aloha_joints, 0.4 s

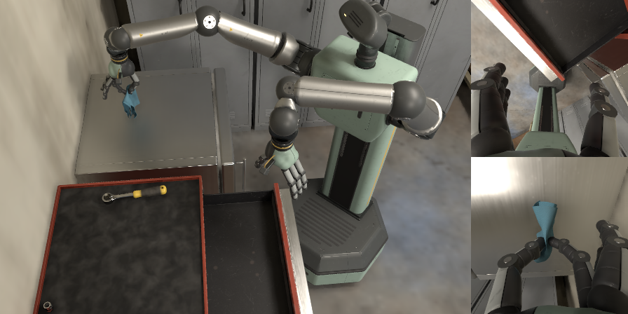R joints -46 135 0 43 -71 59 118, 498 -710 135, 3 -2 -100, 74 -67 4, 0, tips 0 -14 145, 23 78 145, 0 4 147, -23 87 141. L joints 138 4 -115 77 -84 51 -115, 526 16 244, 0 0 -100, 0 -100 0, 126, tips 0 76 145, 23 -74 147, 0 -74 147, -23 -74 147. Torso joints 604. Camera 1232 466 1339, -48 -42 -77, -65 76 -1
[2.416, 0.063, -2.002, 1.349, -1.467, 0.893, -2.000, 1.00, 0.000, 0.076, 0.145, 0.023, -0.074, 0.147, 0.000, -0.074, 0.147, -0.023, -0.074, 0.147, -0.795, 2.361, 0.004, 0.759, -1.242, 1.022, 2.053, 0.00, 0.000, -0.014, 0.145, 0.023, 0.078, 0.145, 0.000, 0.004, 0.147, -0.023, 0.087, 0.141, 0.604]

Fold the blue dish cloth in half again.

[2.416, 0.066, -1.998, 1.356, -1.466, 0.889, -1.993, 1.00, 0.000, 0.076, 0.145, 0.023, -0.074, 0.147, 0.000, -0.074, 0.147, -0.023, -0.074, 0.147, -0.541, 2.229, 0.069, 1.058, -1.209, 0.686, 2.190, 0.00, 0.000, 0.001, 0.139, 0.023, 0.078, 0.145, 0.000, -0.017, 0.135, -0.023, 0.087, 0.141, 0.605]
